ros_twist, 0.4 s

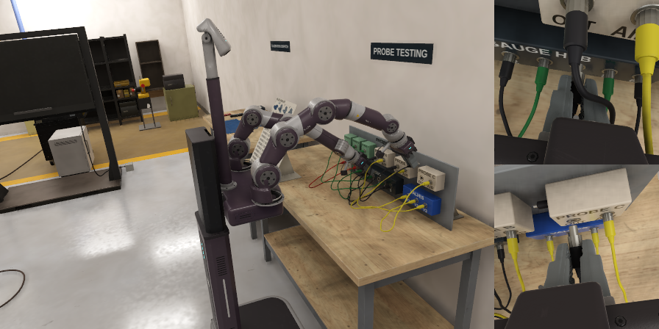R 663 -268 279, 55 1 -84, 0 -100 0, 13. L 667 22 139, 72 0 -69, 0 -100 0, 13. Base. Camera -327 -1415 867, 24 90 -35, 95 -29 -10

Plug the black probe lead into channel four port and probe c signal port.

right_twist: {linear: {x: 0.013, y: 0.008, z: -0.118}, angular: {x: -0.02, y: 0.01, z: 0.00}}
right_gripper: {position: 0.000}
left_twist: {linear: {x: 0.015, y: -0.008, z: -0.093}, angular: {x: -0.01, y: 0.01, z: 0.00}}
left_gripper: {position: 0.000}
cmd_vel: {linear: {x: 0.000, y: 0.000}, angular: {z: 0.000}}
